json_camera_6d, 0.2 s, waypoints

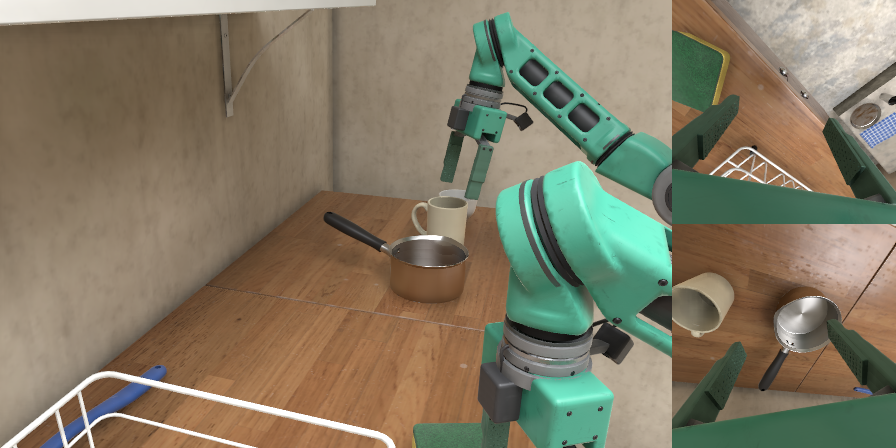R 218 -71 1063, -20 94 29, 21 33 -92, 100. L 160 231 513, 0 94 35, 21 34 -91, 104. Base. Camera 483, 0 -94 -35
{"right": {"position": [0.218, -0.071, 1.063], "rotation": [0.957, 0.122, 0.262, 0.210, 0.328, -0.921], "gripper": 0.100}, "left": {"position": [0.160, 0.231, 0.513], "rotation": [0.977, -0.079, 0.200, 0.215, 0.343, -0.914], "gripper": 0.104}, "base": [0.000, 0.000, 0.000]}

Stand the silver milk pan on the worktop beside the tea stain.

{"right": {"position": [0.236, -0.073, 1.054], "rotation": [0.961, 0.131, 0.243, 0.185, 0.346, -0.920], "gripper": 0.104}, "left": {"position": [0.160, 0.230, 0.513], "rotation": [0.977, -0.077, 0.200, 0.214, 0.343, -0.914], "gripper": 0.104}, "base": [0.000, 0.000, 0.000]}
